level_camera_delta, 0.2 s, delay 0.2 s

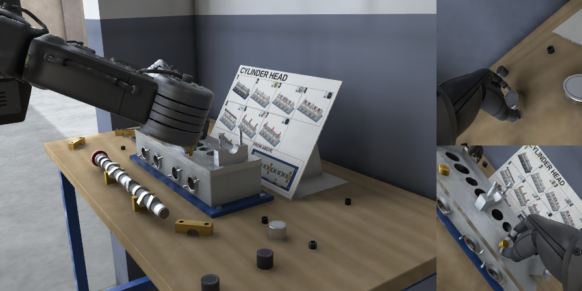R -75 322 1021, 0 100 0, 68 0 73, 5, tips 13 26 104, 14 49 105, 5 38 53, -9 36 47, -18 35 42. L -88 419 1484, 0 100 0, -75 0 -66, 30, tips 13 -9 105, 12 -67 105, 5 -36 62, -8 -33 55, -18 -32 50. Base. Camera 442, -1 30 95, 100 3 0

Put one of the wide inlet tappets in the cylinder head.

R500500499500500500495t501511497i502490496m500500500r500499500l500500500 L500501500500500500491t500494500i500508500m500500499r500500500l500500500 B500500500
